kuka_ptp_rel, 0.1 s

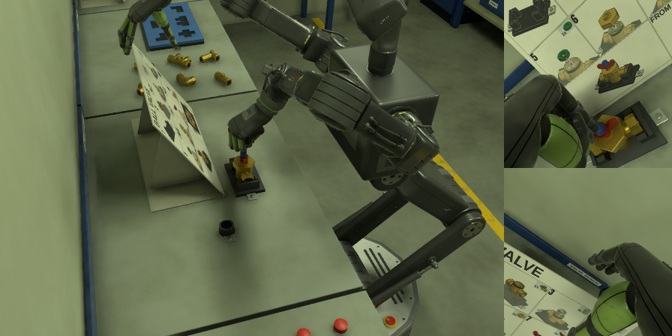R joints 120 30 -74 68 -100 99 -143, 560 -187 333, 0 0 -100, 100 0 0, 96, tips 15 -12 123, 21 106 124, 4 106 125, -13 107 122, -28 104 102. L joints 134 15 -109 124 86 -72 108, 376 -4 106, 0 0 -100, -100 1 0, 0, tips 21 -44 80, 18 -45 124, 6 -44 75, -10 -40 66, -22 -39 60. Torso joints 306. Base. Camera 630 980 928, -20 -73 -66, -96 28 -1

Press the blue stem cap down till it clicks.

R: PTP_REL {A1 -0.03, A2 -0.05, A3 -0.02, A4 -0.14, A5 -0.02, A6 -0.05, A7 -0.08}
L: PTP_REL {A1 -0.42, A2 -0.19, A3 -0.34, A4 0.11, A5 -0.64, A6 0.16, A7 0.45}
L: SET_index({index_x 0.0, index_y -1.0, index_z 0.6})
